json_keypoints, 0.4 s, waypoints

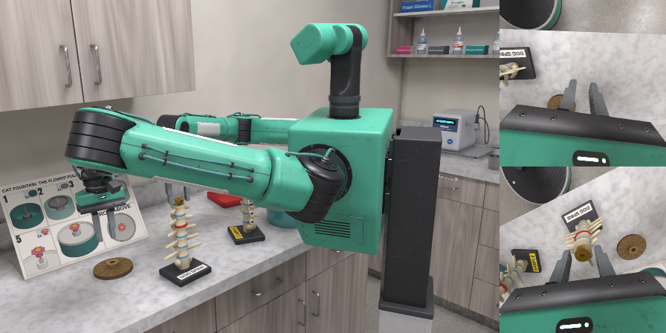R 518 36 248, -1 0 -100, 63 78 -1, 40. L 610 248 212, -7 5 -100, 57 82 0, 22. Base. Camera -117 1036 679, 36 -89 -28, -93 -37 -3
{"right": {"points": [519.0, 36.9, 368.3, 499.4, 13.0, 248.6, 536.9, 59.5, 248.1]}, "left": {"points": [618.2, 242.5, 331.6, 621.8, 265.7, 212.1, 597.6, 231.2, 212.1]}, "base": [0.0, 0.0, 0.000]}

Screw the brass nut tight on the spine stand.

{"right": {"points": [518.7, 36.3, 368.4, 513.2, 6.0, 248.6, 523.0, 64.9, 248.2]}, "left": {"points": [618.1, 242.2, 331.7, 621.7, 265.5, 212.1, 597.6, 230.9, 212.1]}, "base": [0.0, -0.1, 0.000]}
